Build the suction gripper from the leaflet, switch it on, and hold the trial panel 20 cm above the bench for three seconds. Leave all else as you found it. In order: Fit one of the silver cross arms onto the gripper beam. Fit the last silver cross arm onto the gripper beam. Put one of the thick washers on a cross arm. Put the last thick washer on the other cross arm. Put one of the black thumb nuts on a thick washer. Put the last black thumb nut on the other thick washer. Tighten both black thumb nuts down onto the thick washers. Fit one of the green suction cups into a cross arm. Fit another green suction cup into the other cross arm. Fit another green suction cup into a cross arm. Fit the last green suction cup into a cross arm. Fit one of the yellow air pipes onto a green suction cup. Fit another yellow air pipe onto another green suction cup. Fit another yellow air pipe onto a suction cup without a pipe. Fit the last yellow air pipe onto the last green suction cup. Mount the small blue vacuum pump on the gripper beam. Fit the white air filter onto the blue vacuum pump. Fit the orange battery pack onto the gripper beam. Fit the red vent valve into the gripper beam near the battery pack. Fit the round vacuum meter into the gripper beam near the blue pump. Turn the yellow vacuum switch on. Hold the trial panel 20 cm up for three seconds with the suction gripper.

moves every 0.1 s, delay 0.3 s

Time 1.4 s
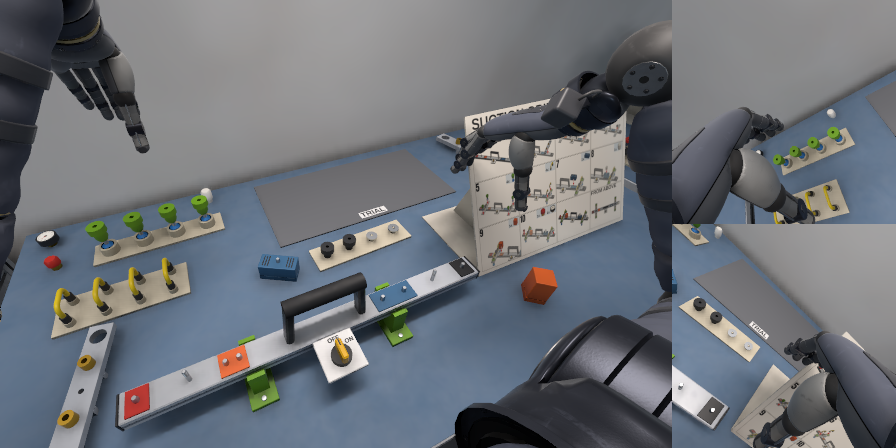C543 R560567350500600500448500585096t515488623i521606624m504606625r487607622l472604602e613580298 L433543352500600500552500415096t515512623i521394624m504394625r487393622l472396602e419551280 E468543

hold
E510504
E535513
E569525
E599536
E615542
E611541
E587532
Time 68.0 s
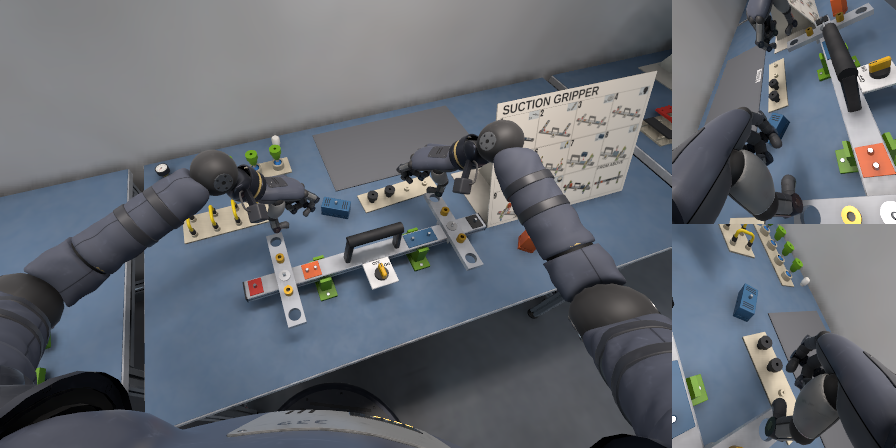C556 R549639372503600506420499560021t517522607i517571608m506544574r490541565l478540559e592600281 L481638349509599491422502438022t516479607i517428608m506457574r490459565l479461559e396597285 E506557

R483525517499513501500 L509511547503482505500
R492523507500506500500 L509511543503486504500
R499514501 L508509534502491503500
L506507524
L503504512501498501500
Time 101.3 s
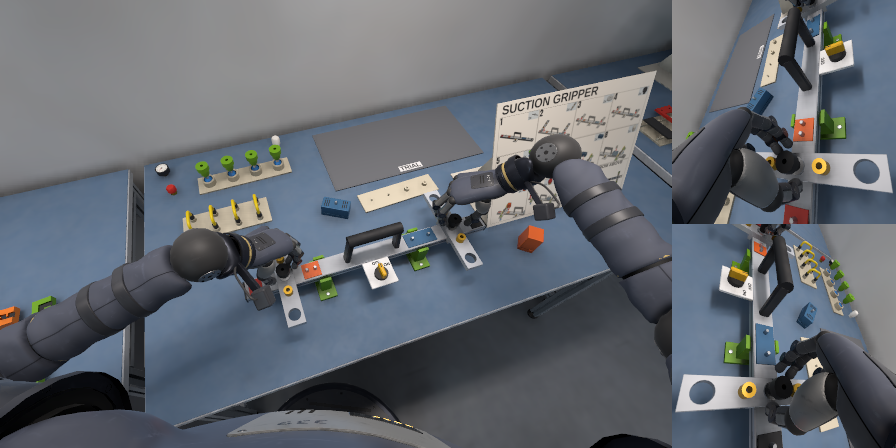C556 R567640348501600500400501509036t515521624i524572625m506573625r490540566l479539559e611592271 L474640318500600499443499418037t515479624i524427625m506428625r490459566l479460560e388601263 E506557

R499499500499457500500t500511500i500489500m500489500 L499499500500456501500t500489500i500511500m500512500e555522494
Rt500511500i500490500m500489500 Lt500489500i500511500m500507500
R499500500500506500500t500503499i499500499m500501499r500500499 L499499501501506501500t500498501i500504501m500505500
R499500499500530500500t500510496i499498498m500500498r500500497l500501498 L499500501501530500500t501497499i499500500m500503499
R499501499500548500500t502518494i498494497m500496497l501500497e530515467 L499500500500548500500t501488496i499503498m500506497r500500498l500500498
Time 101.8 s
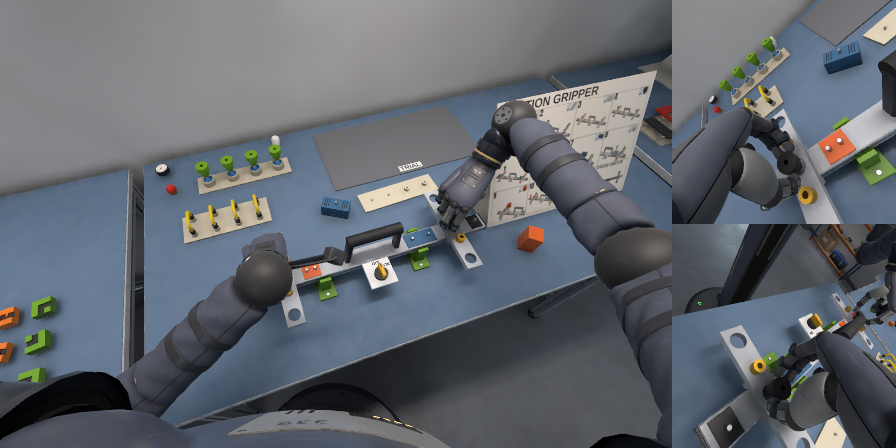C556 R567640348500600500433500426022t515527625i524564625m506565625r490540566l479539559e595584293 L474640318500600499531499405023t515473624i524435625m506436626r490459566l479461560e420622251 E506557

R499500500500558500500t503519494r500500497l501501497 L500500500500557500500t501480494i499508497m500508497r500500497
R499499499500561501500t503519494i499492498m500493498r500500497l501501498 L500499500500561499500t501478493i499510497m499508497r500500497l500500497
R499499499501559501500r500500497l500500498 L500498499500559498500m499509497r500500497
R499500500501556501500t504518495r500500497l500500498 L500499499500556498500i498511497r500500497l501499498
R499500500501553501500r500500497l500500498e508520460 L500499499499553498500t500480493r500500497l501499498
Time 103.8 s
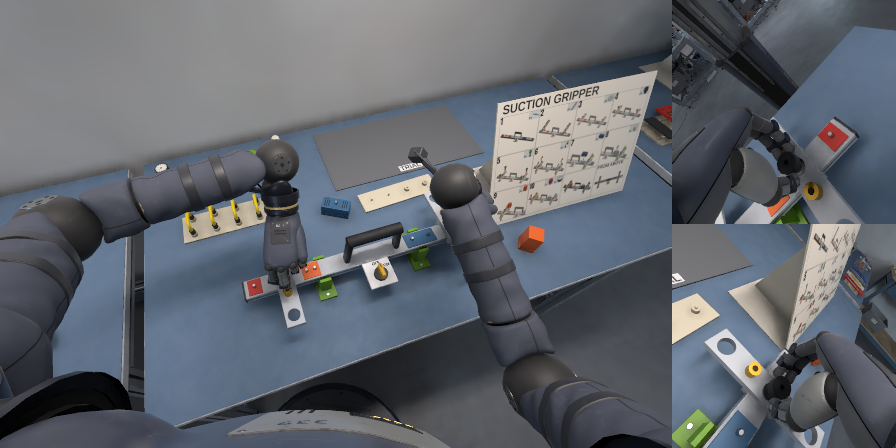C557 R567640348499600500583500556024t514526624i524565625m507565624r490541557l478542551e572619262 L474640318500600500493500600023t514473624i524435625m505436626r491459557l478458552e409584307 E506557

R500499499500439500500m500503501l501498505 L500500500500439499500t501503500m501495500r499501506l500501503
R499499499500441501500i500501500m500502501r500500502l500499503 L500500500501440499500m501500500r499500504l501503504
R499499500500443502500i500501500r500500502l500500503 L500499500501442499500r500501503
R501499501501445502500r500500502l500500502 L501499500501444499500r500500502l501501503e477505460
R501499500501446501500r500500502 L502499500500446498500r500500502e490524453
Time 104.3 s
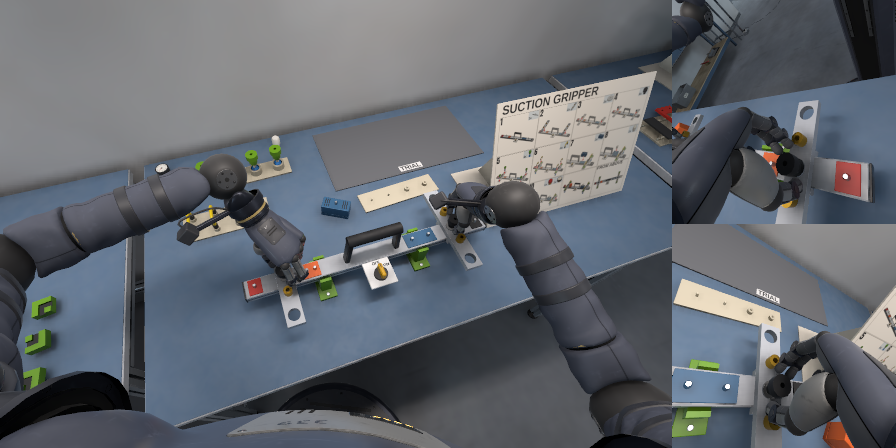C556 R567640348501600499501501600035t515521624i524572626m506572625r490540561l478540556e596613253 L474640318499600500414499551038t515480624i524427625m506427626r490460562l478460555e392584294 E506557

R500499500501446501500r500500502l501500501e520467529 L501499500501446499500e501536450
R500499501500447502500r500500502l501500501e511469536 L499499500501446500500r500500502l500500501e510537456
R502499501500447501500r500500502 L500499501501446499500
R500499501500444501500l500499501 L500499502501443499500r500499501
R499499501500441501500r500500501 L500498502501440500500l500499501
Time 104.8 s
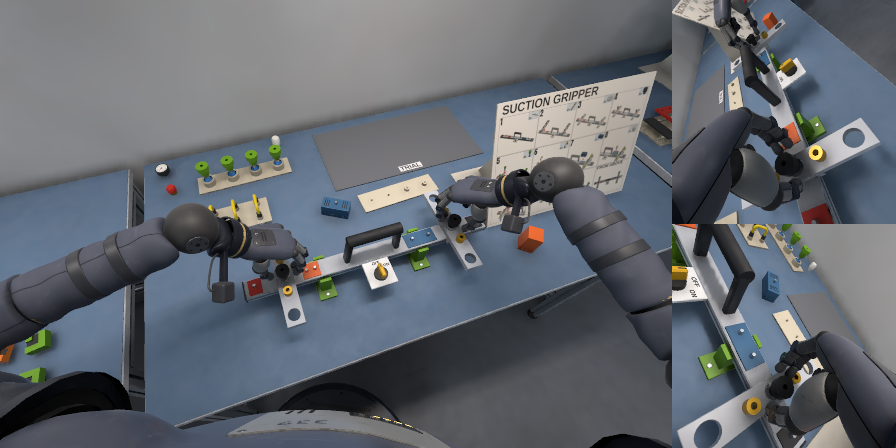C556 R567640348501600500417501555037t515521624i524573626m506573625r490540564l479540558e613597261 L474640318499600499411499455037t515479624i524427625m507427626r490460565l479461558e383591272 E506557

R498498501500439501500 L500498501501438501500
R499498501499441500500t500503501i500495500m500496500 L500499500501440501500t500496500i500504500m500505500
R500498501499451499500t500511501i500488500m500488500 L500499500501450500500t500488500i500512500m500512500
R500499500500464500500t500511500 L499499500501463500500t500488500m500508500
R499499499500481500500t500506500m500494500 L499499500501480501500t500496500i500506500m500506499
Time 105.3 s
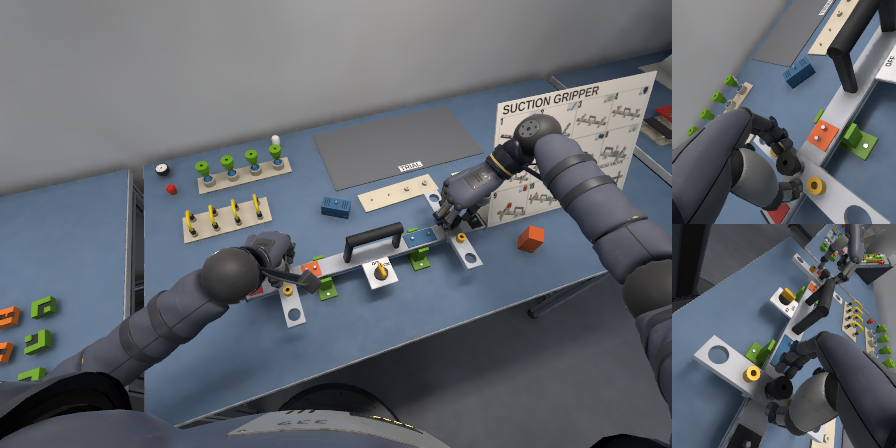C556 R567640348499600501411500455036t515521624i524572626m506573625r490540566l478539559e604588283 L474640318500600499494499400037t515479624i524427625m507428626r490459566l479461560e403614255 E506557

R500499500499494499500t500504499i499497499m500498499 Lt501497499i499501499
Rt500513496i499494498m500495497r500500498l500501498 L499500500500498501500t502488496i499505498m499508496r500500498l500500498
R500500500t501521493i498491497m499490496r500500497l501500497 L499500500500499500500t503480493i498508497m499511495r500500497l501500497
R500500499500502500500t501519494i498490497m499490496r500500497l501501497 L500499500500502500500t503475491i498511496m499513494r500500497
R500500499500512500500t501521493i498489496m500489495r500500497l501501497 L499499500500512500500t503472489i498513495m499515493r500500497l501499497
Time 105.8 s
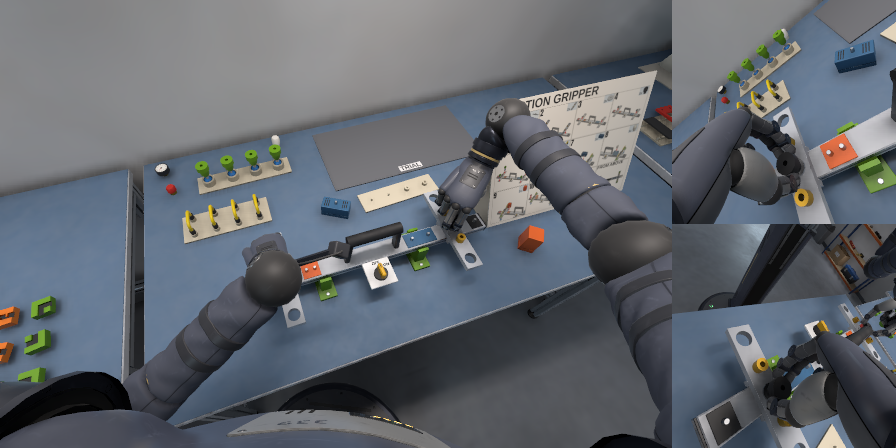C556 R567640348500600500438500422021t516528625i524563626m506565626r490540566l478539559e594583294 L474640319500600500538500407022t515472625i524437625m507435626r490459566l479461560e423623251 E506557

R499500500500525500500t502521493m500489495r500500497 L499499500500525500500t503472489r500500497
R499500500501541500500r500500497l500500498e527512472 L499499500500541500500t502471488i498514495m499516493r500500497l500500498e446477508
R499500500501554500500r500500497l500500498 L500499500500554500500r500500497l500500498
R500500500500559500500t502523492l500500498 L500499500500560499500
R500500500500560500500t503526490i498488496m500487495r500501498l500501498 L500499500500560499500r500499497l500499498
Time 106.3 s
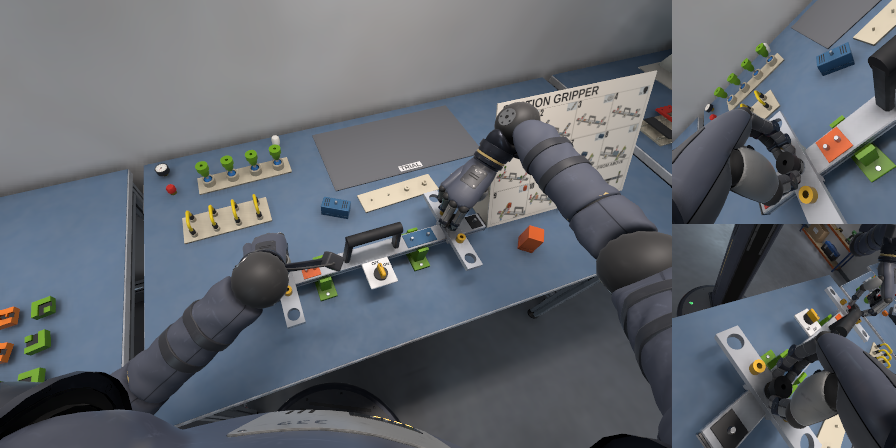C556 R567640348500600500420500440019t515529624i524562625m506564625r490540561l479540555e596584292 L474640319499600500513500401018t516470624i524438625m506437625r490459561l479460555e417621252 E506557

R500500500500557501500t503529489i497486495m500486494r500501498l500501498 L500499500500557499500
R500500500501554501500t504530488i497485495m500485494e517514457 L500499500499554499500
R499500500501552500500r500501499l500501499e498527461 L500499500499553498500t501471488r499499498l500499498
R500500500501552500500t504529488e481537465 L499499500499553498500
R501500500500554500500 L500499501499553499500e510492532
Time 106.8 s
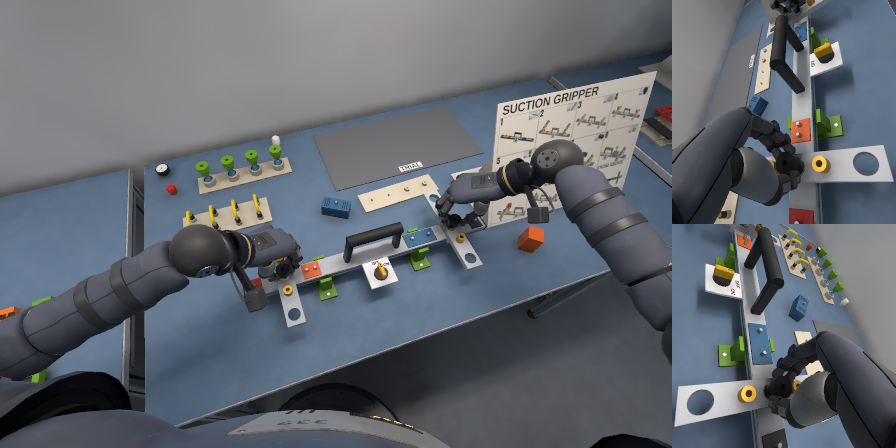C556 R567640348500600499408500540018t515530624i524562625m506564625r490541557l478541552e612592269 L474640319498600500420499440018t516470624i524438625m506437625r490459557l479459552e387600264 E506557

R501500500500556500500t504527489i497486495m499486494r499501499e471530482 L500499501500555499500
R500500500500558500500t503525490i497486495 L500499500500558499500
R500500500500559500500 L501499500499560500500t500471488r500499500
R500500500499560499500t503524491i497487495m499487494r500501500 L501499500499561500500
R500500500499561499500 L501499500499561500500
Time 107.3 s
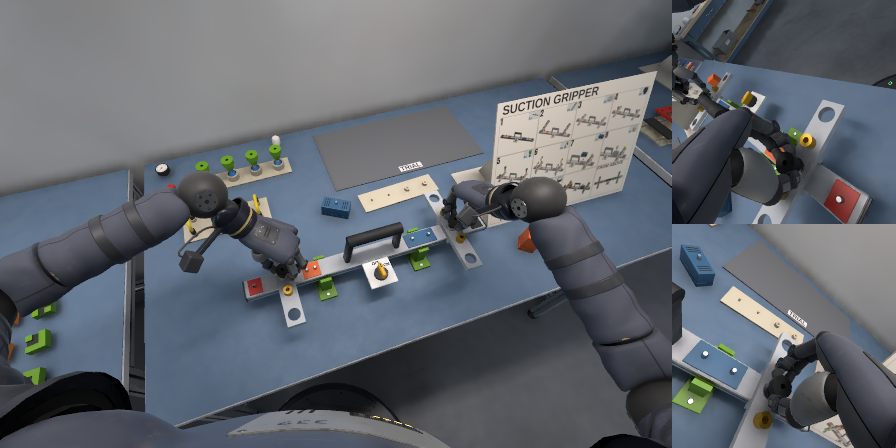C556 R567640348499600500483500599018t515531624i525563626m507564625r490542556l478542551e605608253 L474640319500600501406500533018t516470624i524438625m506437625r490458556l478458551e387590282 E506557

R500500500499557499500t501515495i498492497m500492497e450508527 L502499500500556500500t500482494i498508497m500510496e537493535
R500500500499545499500t500503499i500499500m500499500r500499500 L502499500500545501500t500497500i500501500m500502500e526483532
R500499500499525499500t500499500i500501500m501502500 L501499500500526501500t500501500i500499500m500499500e513480523
R500500499499498500500t500498500i500503500m500503500 L501499500500499501500t500502500i500498500m500497500
R500500499500474500500t500498500i500504500m500504500 L500499499500474500500t500503499i500497499m500497499
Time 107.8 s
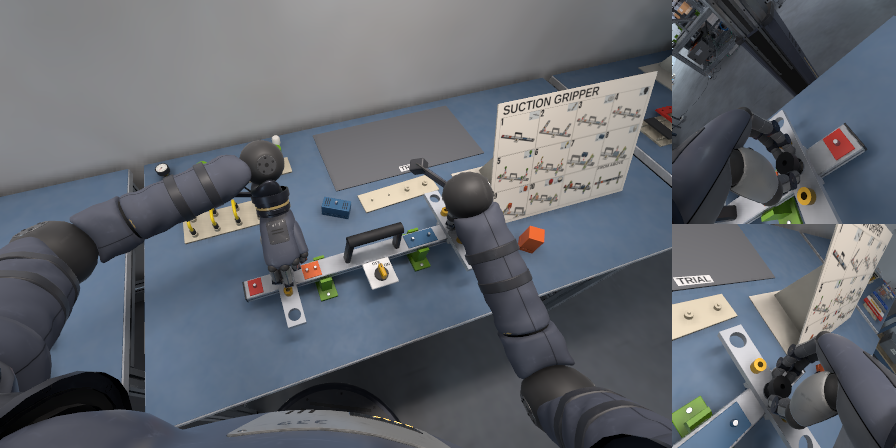C557 R568640348499600501577500563019t515529624i525562625m506564625r490543556l478542551e578619258 L474640319501600500482500598019t516471624i524438625m506437625r490457556l478458551e406590301 E506557

R500500499500455500500t500495500i500507500m500506500r500500501l500499501e544495479 L500500499500455500500t499506500i500494500m500494500r500501501l500501501
R499500500500443500500t500493500i499508500m500506500r500498503l500500503 L500500499500444500500t499506500i500492500m500493500r500500503
R499501500500439500500t500495500r500499506l500499504 L500500500500440499500i500494501r500501504l501502505
R499500500500439500500i499502500r500499504l501497504 L500500500500440499500r500501507l501501504
R499500499500441501500l501498505 L500500500500442500500m501500500l501502504
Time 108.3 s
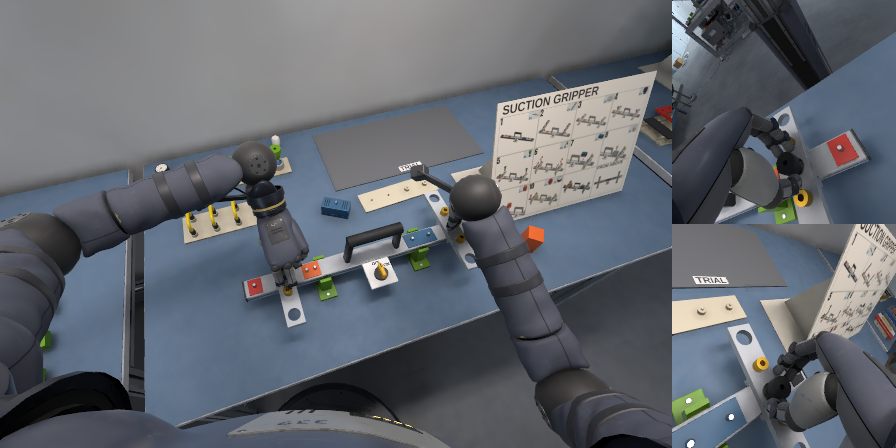C556 R568640348500600500553500585030t515524624i525569625m506570625r490542557l478541552e582618258 L474640319499600500451499587030t516476624i524432625m506430625r490458557l478459551e403586302 E506557

R500499500500444502500r500500502 L500500500500445499500r500501505l501502503e473497463
R501499500500446502500r500500502 L501499500501447499500r500500502e484512459
R501499500501446502500t499499500r500500502l500500502e520471524 L501499499501447499500r500500502l500500502e498532451
R500499500501446502500r500500502e515468532 L500500499501447500500r500500501e508538452
R501499501500447501500r500500502 L499500499501447500500
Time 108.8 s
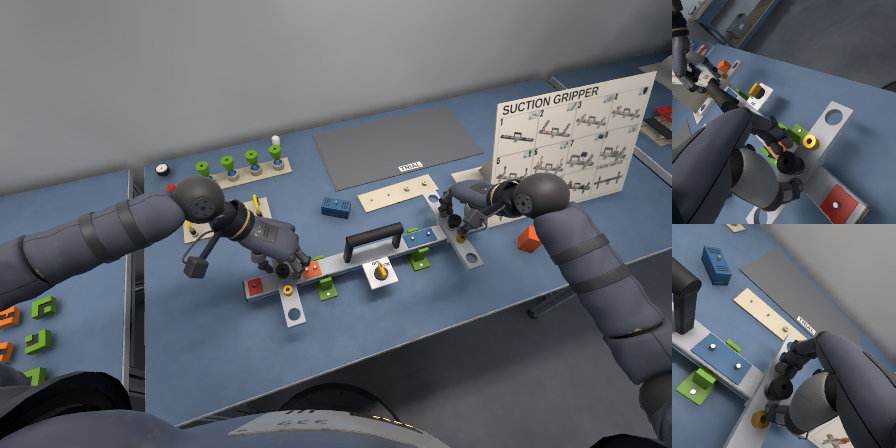C556 R567641348501600499452501588036t516522624i524573625m506573625r490540563l479539558e607605254 L474640319499600499400499501037t515479624i524427626m507427625r490460565l479462557e384585283 E506557

R501499501500446501500r500500502 L500500500501445500500l500499501
R499499500500442501500 L500501501501442501500e547550465
R499498500500439501500 L500500501501439501500
R499499500500439501500 L501499500500438501500
R500499500499446501500t500508500i500492500m500492500 L501499499500445501500t500492500i499509500m500509500
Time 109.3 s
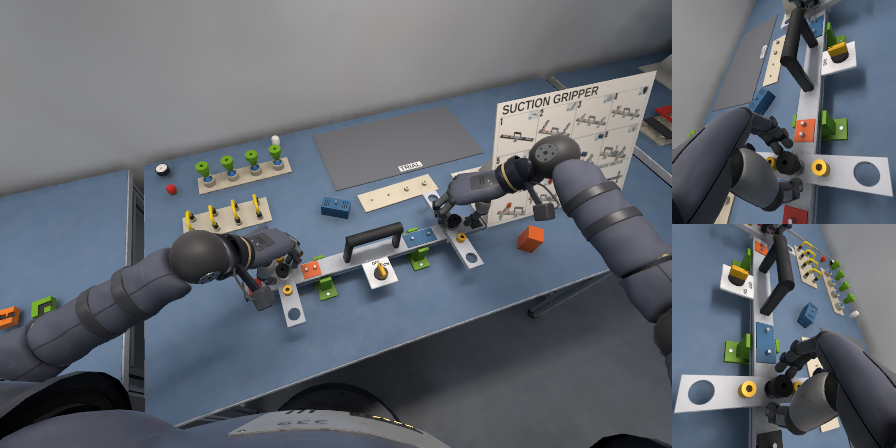C556 R567641348501600500400501508037t515521624i524573625m506573625r490540566l478539560e611592271 L474640318501600500444500417037t515479624i524427626m507427625r490460566l479461559e389602261 E506557

R500499501499457500500t500512500i500488500m500488500 L501500499500458501500t500489500i499513500m500512500
Rt500511500i500492500 Lt500489501i500506500m500508500
R499498500500506499500t501505499i499497499m500498499r500500499l501500499 L500500499500506501500t499500500i500503499m500501499e491497504
R500499499500531499500t501516494i498494497m500494496r500500497l501500497 L499501499500530501500t501491497i499506498m499506497r500500499l500500499
R500500500500548500500t503527489i498489495m499488493e531514467 L500501500500548501500t502479492i498512496m499512495r500500497l501500497
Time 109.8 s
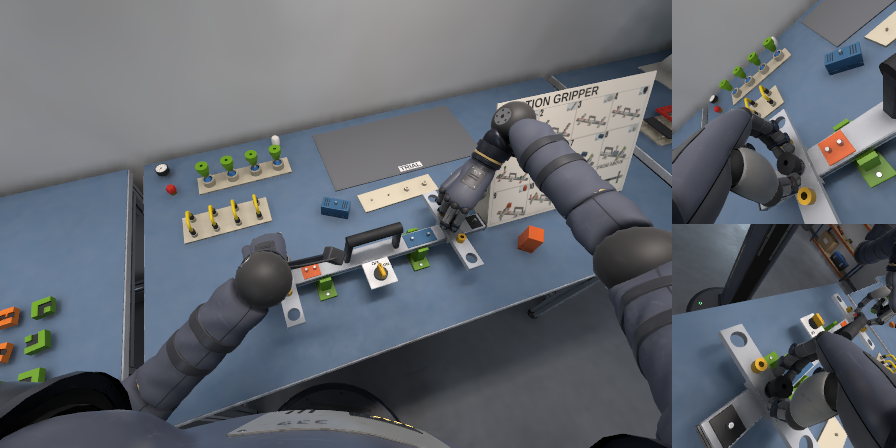C557 R567640348499600500433500425021t515528625i524564626m506565626r490540566l478539560e595584293 L474640319501600500532500405022t515472624i524436626m507435626r490460566l479461560e421623249 E506557

R499499500500557501500t503527489i498488496m499487494r500500497l501500497 L500500499500558500500t503470488i498515495m499515494
R499498500500560501500t503527489i498486496m499484494r500500497l501500497 L500500499500561499500t502471488r500500497l501499497
R499498500501560501500r500500497 L500499500500560499500t501471488i498515495m499514494r500500497
R499499500501558500500r500500497l500500498 L499499500500557499500l500500498
R499499500501555501500r500500497l500500498e507521458 L499499500500555499500r500500497l500500498
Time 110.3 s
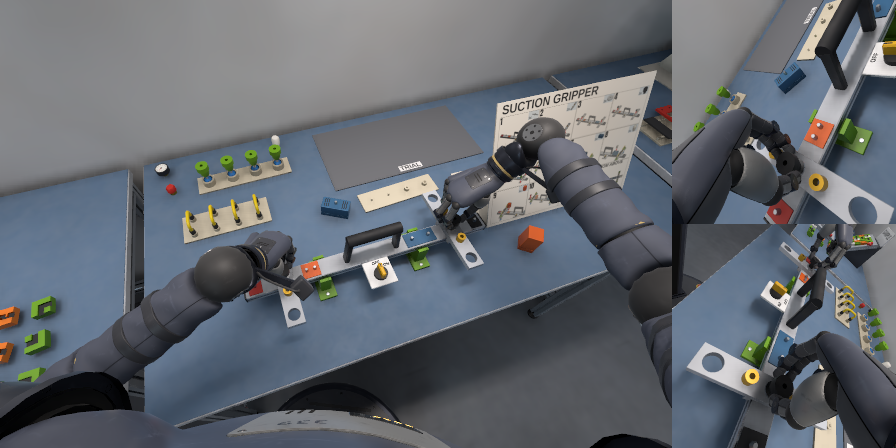C556 R567640348501600499401500488018t515531623i523563624m506565625r490540562l479539556e605588282 L474640319499600500462500408018t517471624i524438625m506437625r490460563l479461557e401614254 E506557

R499499500501554501500e485537461 L499499501499554499500
R500499500500554500500r500501498l500501498e477537468 L499499501499554499500t500472489m501515494r500499497l500499498e505487534
R501499500500555500500 L499500500500555499500
R501500501500557499500e467529487 L500500499500557500500
R501500501500559499500r499501499l500501499 L501500499499559500500r500499498l500499498
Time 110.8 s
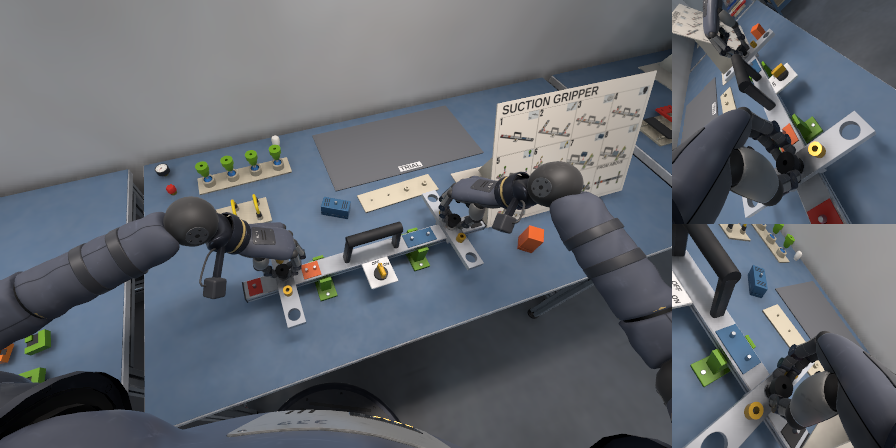C556 R567640348499600500438500579018t515531624i524562625m506565625r491540558l479539553e611600258 L474640319499600500401499484018t517470624i524438625m505437625r490460559l479460554e383592273 E506557

R501499501500560499500 L501500500499561500500
R502500501500561499500 L501500500499561500500
R502500500500559499500t501522492i498490496m500488495r500501499e447512524 L501500500500560500500t501478492i498511496m499512495r500499499e538493539
R501499500499549499500t500509498i499496499m500496499r500501500 L501500500500550501500t500491498i499504499m500505499r500499500e528482536
R501499500499535499500t500499500i500501500m500501500r500499500 L501500500500535501500t500501500i500499500m500499500r500500501e517476530
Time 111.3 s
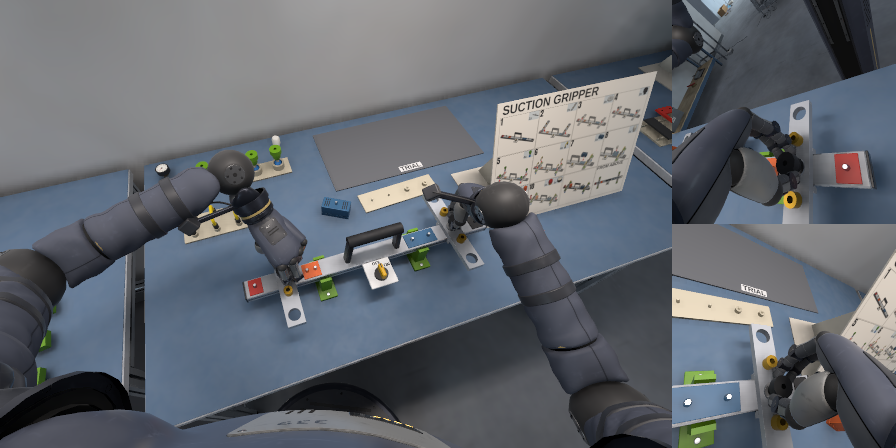C556 R567640348499600500539500592018t516531624i524562625m506564625r490541557l478541551e591616253 L474640319500600500439500579018t516470624i524439625m507437625r490458556l478458551e397592292 E506557

R501499499500510499500t500499500i500502500m500502500 L500500500500509501500t500502500i500498500m500498500l500500501
R501500499500484499500t500498500i500504500m500503500e518498493 L500500499500483500500t499503500i500497500m500497500
R500500499500461499500t500498499i500504500m500504500 L500500499500461500500t499504500i500497500m500496500
R500500500500446500500t499493500i500508500m500506500r500500503l500499501 L500500499500447500500t499507500i500491500m500493500r500502503l500501501
R499500500500439500500t499493500r500499504l500498505 L500500500500441500500t499505500r500501504l501503503
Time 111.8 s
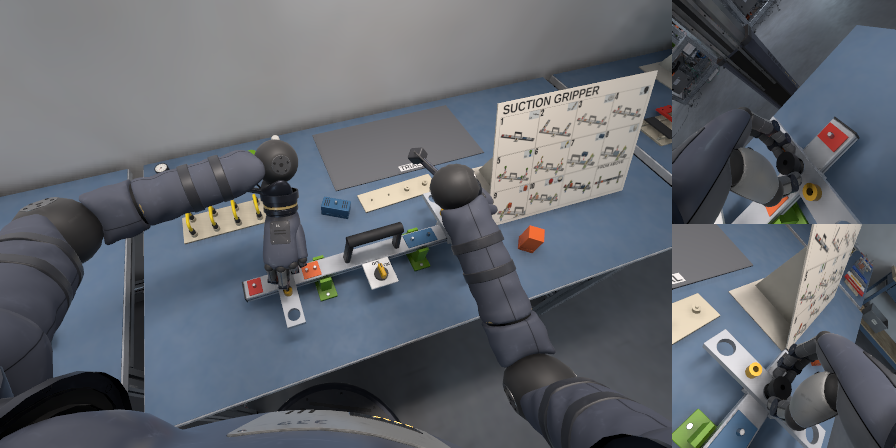C557 R567640348500600501583500556023t516527624i524564625m506566625r490541556l478541551e572619262 L474640318500600500491500600023t516473624i525436625m507434626r490458557l478458551e409585307 E506557

R499499500500438501500t499496500r500500507l500499504 L500499500500439500500i499495500l500501503
R499499499500440501500m500501500r500500505 L500499500501441500500r500500502l501501506
R500499500501442502500l501500502 L500499500501443499500r500500502
R500499500501445502500r500500502 L501499500501445499500e478505461
R500499500501446502500r500500502l500500502 L502499500501447499500m499500500r500500502l500500502e492524454
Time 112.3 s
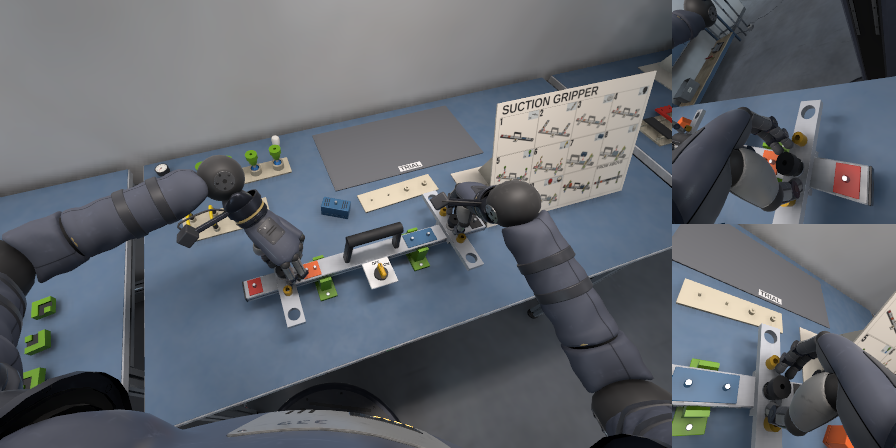C556 R567641348501600499499501600037t515520624i524572625m506572625r490540562l478540555e597613253 L474640319499600499412499547037t515479624i524428625m507427626r490459561l478460555e392586292 E506557

R499499500501446501500t499500501r500500502l500500502e518467529 L501500500501447499500r499500502e504537451
R500499500501447501500t500500501e509469536 L500500501501447499500
R502499500500447501500l500500501 L500500501501446500500r500500502e523540463
R500499501500443502500l500500501 L501499501501443500500
R499499501500440501500 L500499500501440500500
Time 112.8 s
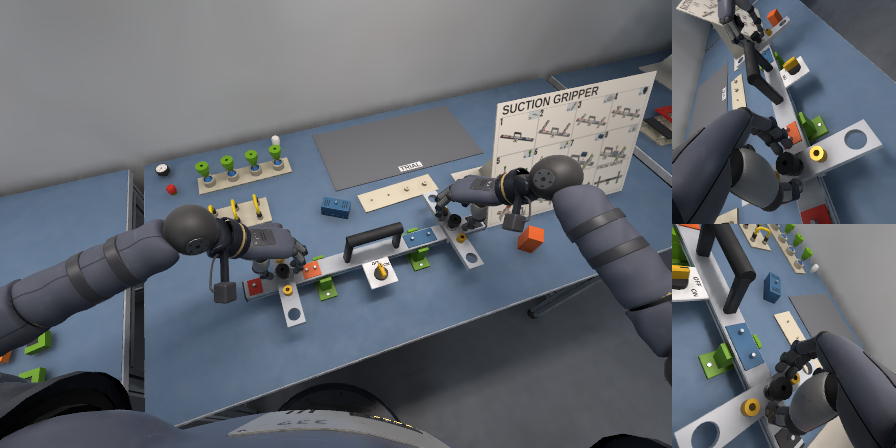C556 R567640348502600500415501553037t515520624i524573625m506573625r490540566l478539558e613597261 L474640319500600499412499452038t515480624i524427625m506427626r490459564l479461560e383593271 E506557

R499498501500439501500 L500499500501439501500
R499498501499442501500t500506500i500496501m500495500 L500499499500441501500t500495500i500505500m500506500
R499499501499453500500t500513500i500489501m500488500 L500499499500452501500t500488500i500512500m500512500
R499499500500466500500i500488500 L500499499501466501500t500489500
R499499500500482500500t500507498i499496499m500497499r500500499 L500500499500481501500t500496500
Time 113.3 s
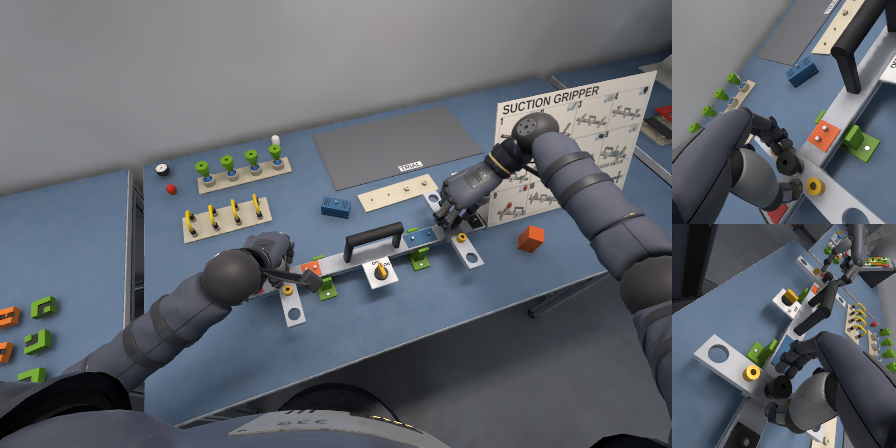C556 R567640348500600500412500453037t515521625i524573625m506572625r490540566l478539559e603587284 L474640319501600500498500400037t515479624i524427625m506427626r490459566l479461560e405616253 E506557

Rt501516494i499496497m500495496r500500498l501500498 L500500499500493501500t501495499i499504499m500504498
Rt501527490i498491496m500490495r500500497 L500500499t503483494i498509496m500509495r500500498l500500498
Rt502529488i498487495m500488494r500500497l501500497 Lt505472489i498514494m500513493r500500497l501500497
Rm499487495r500500497 Lt505470488i498516494m499514493
Rt501530488i498486496m499486494r500500497l500500498 Lm499515494r500500497l501499497
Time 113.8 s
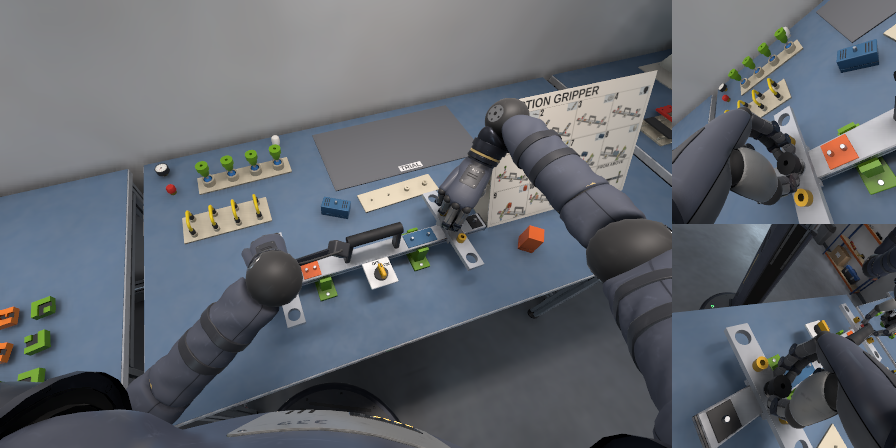C557 R567640348500600500438500421020t516529624i524565625m506564625r490540565l479539558e593582295 L474640318500600500539500408021t514472625i524436626m506437626r490459565l479461560e425624249 E506557

R499498499500504500500t501529488r500500497l500500498 L500499500500504500500r500500497
R499499499500511500500r500500497l500501498 L500499500500511500500i496516495l500500498e484495503
R499499499501520500500 L499499500500520500500r500500497l500500498
R499499500501528500500t501527490i499489496m500488495r500501497l500501498 L499500500500529500500
R499499500500533500500t502530488i498488496m500486494l500501498e522509478 L500499500500533500500r500499497l500499498
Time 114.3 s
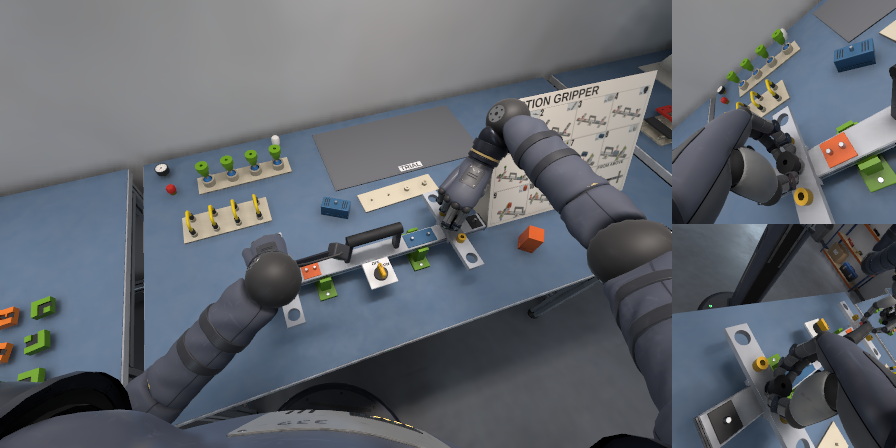C557 R567640348500600499435500424018t516530624i523564625m506564625r490540560l479540555e593583295 L474640318500600500535500406018t514470624i525437625m505438625r490459561l479460555e424624249 E506557

R499499500500534501500t502522492i499492497m500489496l500501498 L500499500500534499500t502472489m500512494l500499498
R499499499500534501500i499493498r500501499 L500499500500534499500
R499500499500535500500t504521493i499494498m499489496 L500499500500534499500t501473490i498516495r499499499l500499499
R500500499500535500500t505522493r499502499 L500499500500534500500
R500500500501534500500t506525491i498493498m499487495 L500499500500534500500t499474490i497515495m501511495r499499499l500499499
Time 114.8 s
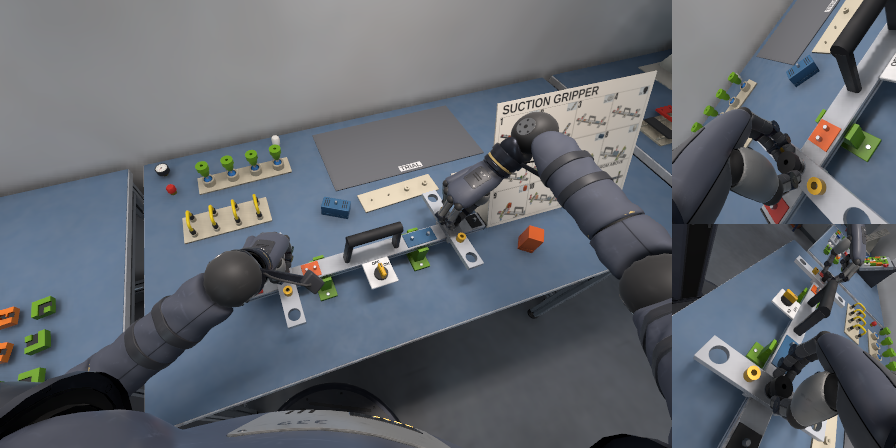C557 R567640348500600500405500468019t512530624i524562625m507565625r490541557l478541552e603587285 L474640318500600500481500402018t517470624i524436626m505439625r491459557l479459552e406616252 E506557

R500500500501534500500t507528489i498491497m499486494 L500499500500534499500t499475490m501510495r500499499
R500500500500535500500t508530488i498490497m499484493 L501499500499534499500t498476491m500510496
R500500501500529501500 L500499500500529499500t497476491i498515495m500509496
R501499501500520501500t509530488 L500499500500520499500
R501499501500514500500 L500499500500514500500t495476491
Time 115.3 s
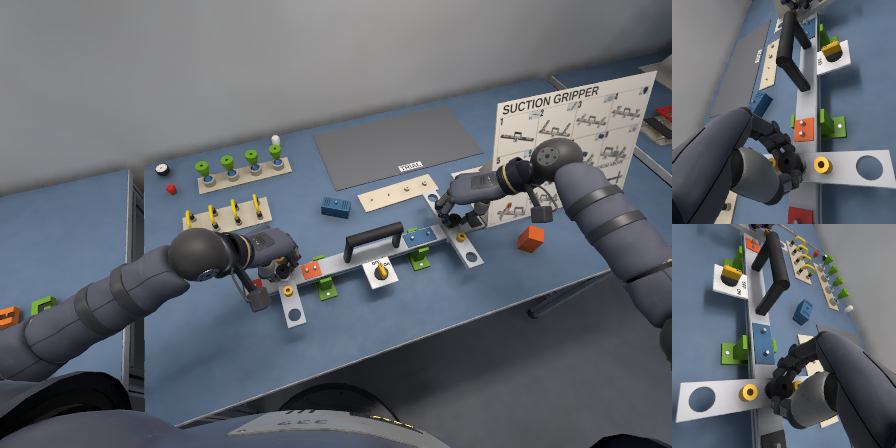C556 R567640348500600500405500531018t511531624i524562625m507565625r490542556l478542551e612592270 L474640319500600500427500432018t519470624i524436626m506439625r490457556l478458551e388602262 E506557

R501499501500512500500 L500499500500512500500
R500500500500496500500 L500500500500496500500t494476491
Rt511530488
Lt493477491
R500500500
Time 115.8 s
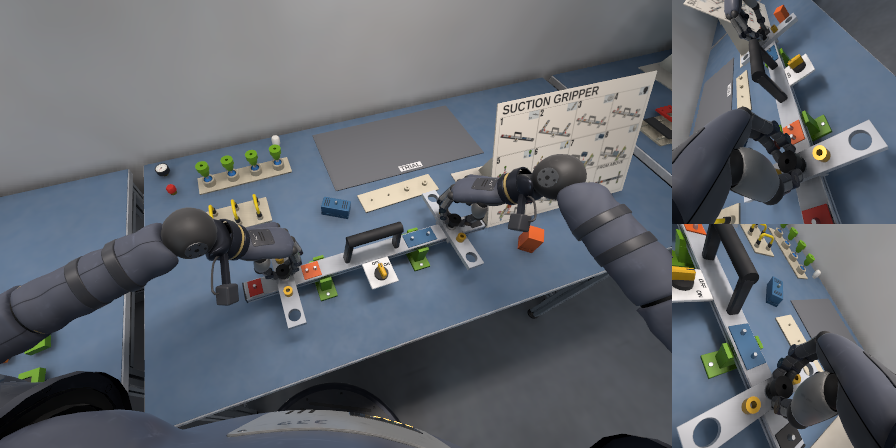C556 R567640348499600500418499558018t511531624i524562625m507566625r490542556l478542551e615594262 L474640319500600501410500457018t520470624i524436626m505440625r490457556l478458551e384594269 E506557

hold
L500500500500503500500
L501500500500509500500t494475491
L501500500500517500500
L501499500500526500500
L501499500500527500500
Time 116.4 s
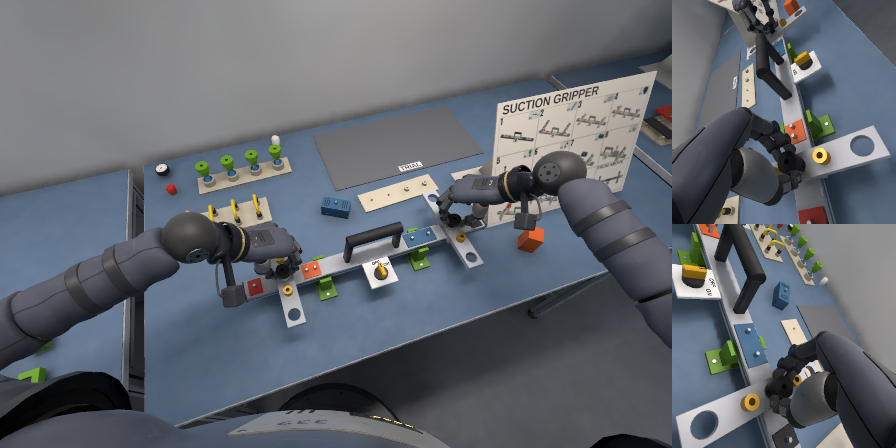C556 R567640348499600500414499551018t513531624i524562625m507565625r490542556l478542551e615593263 L474640319500600501413501451018t518470624i524436626m505439625r490457556l478458551e384595267 E506557

L500500500500500500500
Lt492476490
hold
Rt510530487m499483492
hold
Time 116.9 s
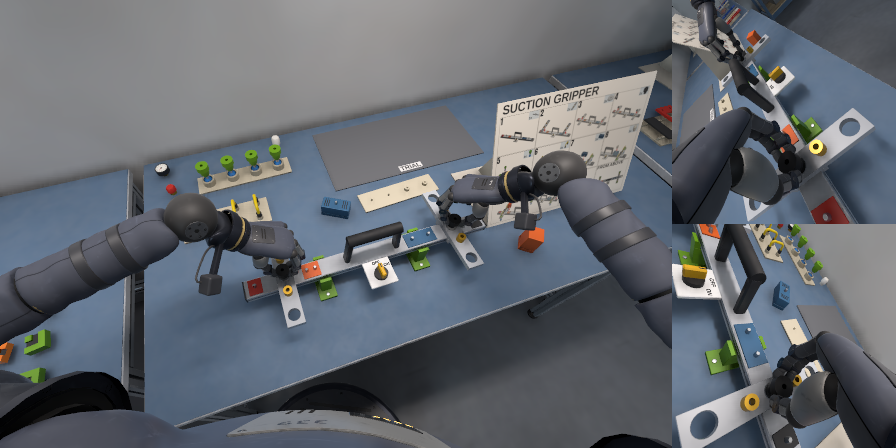C557 R567640348499600500414499551018t514531624i524562625m507565625r490542556l478542551e615593263 L474640319500600500403500476018t518471624i524437626m505439625r490457556l478458551e383591273 E506557

Lt495475490
R500500500500503500500 Lt495472489i497516494m501511495
R500500500500508500500
R500501500500512500500
R500501500500514500500
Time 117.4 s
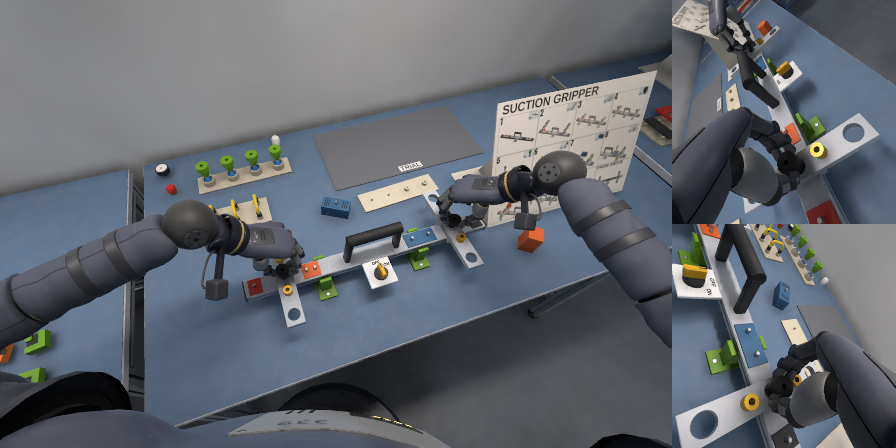C556 R567640348499600500414499551018t515531624i524562625m507565625r490542556l478542551e615593264 L474640319500600501404500471018t516470624i524437626m505439625r490457556l478458551e383592272 E506557

R500501500500512500500
R500501501500509500500
R500501501500507500500 Lt495473489i497515494m500510496
R500500500500497500500 L500500500500500500500
hold
